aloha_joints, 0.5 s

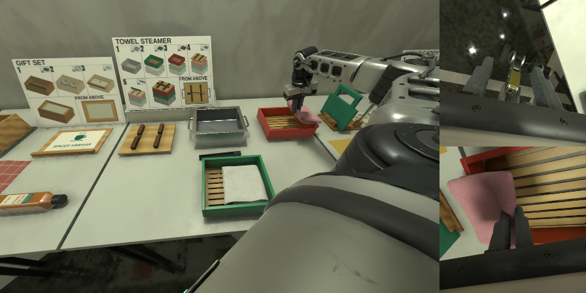R joints 84 87 -90 66 -101 88 14, 320 -679 106, -13 -19 -97, 55 80 -23, 8. L joints 105 70 -84 126 -74 103 -108, 330 265 232, 0 0 -100, 23 -97 0, 55. Torso joints 435. Base. Head -40 46. Camera 102 -52 459, 53 -45 -72, -64 -77 0
[1.828, 1.216, -1.465, 2.202, -1.288, 1.791, -1.891, 0.50, 1.473, 1.519, -1.572, 1.157, -1.760, 1.532, 0.251, 0.07, 0.435, 0.000, 0.000, 0.000, -0.699, 0.800]

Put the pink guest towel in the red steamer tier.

[1.828, 1.217, -1.465, 2.202, -1.288, 1.791, -1.891, 0.50, 1.429, 1.473, -1.588, 1.235, -1.764, 1.509, 0.390, 0.05, 0.435, 0.000, 0.000, 0.000, -0.698, 0.801]
